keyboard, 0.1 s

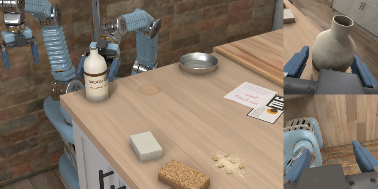R -444 655 1405, 0 100 0, -86 0 -51, 94. L -158 615 1218, -23 38 -89, -97 0 25, 94. Camera 1613, -1 49 87, 100 2 0

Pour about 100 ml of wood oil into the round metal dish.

-
